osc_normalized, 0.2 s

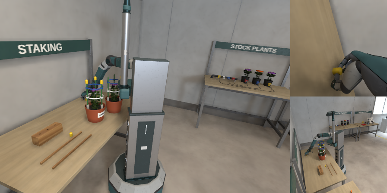R 526 510 726, 41 -9 -91, 21 98 0, 8, tips 17 30 107, 18 62 108, 6 43 73. Base. Camera -1141 284 1461, 90 -23 -38, -21 -97 9

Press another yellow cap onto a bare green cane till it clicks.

[0.000, 0.000, 0.000, 0.000, 0.000, 0.000, 0.90, 0.006, 0.006, -0.011, 0.007, -0.024, -0.010, 0.000, 0.006, -0.003, 0.000, 0.000, 0.000]
